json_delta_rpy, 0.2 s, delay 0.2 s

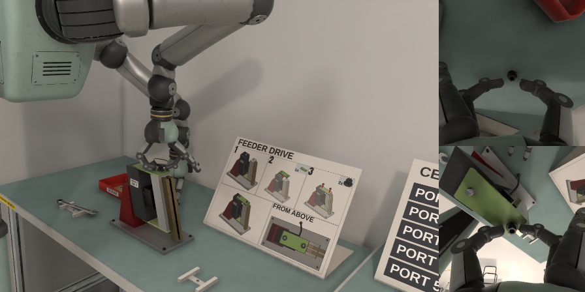R 349 -94 210, 0 0 -100, 80 -60 0, 23, tips 0 -21 129, 23 103 129, 0 19 131, -23 102 129. L 534 53 24, -2 -1 -100, 82 58 -2, 24, tips 0 22 129, 23 -102 129, 0 -20 131, -23 -102 129. Base. Camera -307 -938 598, 70 66 -28, 70 -71 6

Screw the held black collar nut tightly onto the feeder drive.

{"right": {"position": {"x": -0.8, "y": 0.4, "z": 0.2}, "rotation": {"roll": 0.0, "pitch": 0.0, "yaw": 5.5}}}
